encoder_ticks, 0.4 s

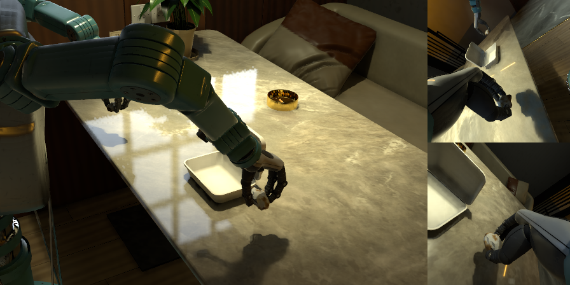R joints -31 121 6 112 42 -22 82, 514 -402 100, 2 -1 -100, 100 0 2, 30, tips 15 16 124, 21 61 125, 4 62 125. L joints 74 62 -81 136 58 -53 10, 393 140 99, 9 4 -100, -42 91 0, 25, tips 15 -17 124, 22 -56 126, 4 -56 125. Torso joints 229. Camera -55 -1133 766, 45 74 -50, 86 -50 3
1692,3429,2121,3318,2528,1799,2978,30,15,16,124,21,61,125,4,62,125,2887,2748,1124,3593,2710,1449,2166,25,15,-17,124,22,-56,126,4,-56,125,229

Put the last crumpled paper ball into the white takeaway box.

1661,3489,2141,3341,2503,1901,2908,15,14,24,123,21,56,124,4,60,124,2883,2524,1132,3527,2551,1297,2350,9,15,-26,123,21,-51,124,4,-52,123,229
